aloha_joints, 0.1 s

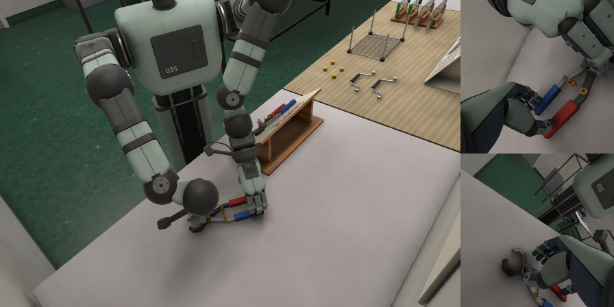R joints 105 -2 8 55 -44 -86 -121, 488 -107 39, -1 1 -100, -99 16 1, 35, tips 12 15 105, 18 63 105, 4 63 106, -10 63 102. L joints 121 -4 38 106 36 19 7, 508 18 26, 0 1 -100, -99 13 0, 38, tips 12 -14 104, 18 -65 105, 3 -64 105, -10 -65 102. Torso joints 729. Base. Camera 966 -157 675, -69 21 -69, 39 92 -11
[2.114, -0.072, 0.655, 1.843, 0.623, 0.334, 0.114, 0.47, 0.012, -0.014, 0.104, 0.018, -0.065, 0.105, 0.003, -0.064, 0.105, -0.010, -0.065, 0.102, 1.834, -0.042, 0.134, 0.954, -0.776, -1.494, -2.113, 0.44, 0.012, 0.015, 0.105, 0.018, 0.063, 0.105, 0.004, 0.063, 0.106, -0.010, 0.063, 0.102, 0.729, 0.000, 0.000, 0.000]

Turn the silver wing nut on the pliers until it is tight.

[2.093, -0.077, 0.646, 1.837, 0.620, 0.338, 0.112, 0.48, 0.013, -0.013, 0.105, 0.018, -0.065, 0.106, 0.003, -0.065, 0.105, -0.010, -0.065, 0.102, 1.819, -0.044, 0.132, 0.941, -0.773, -1.492, -2.117, 0.31, 0.012, 0.020, 0.105, 0.018, 0.058, 0.105, 0.004, 0.057, 0.106, -0.010, 0.058, 0.102, 0.728, 0.000, 0.000, 0.000]
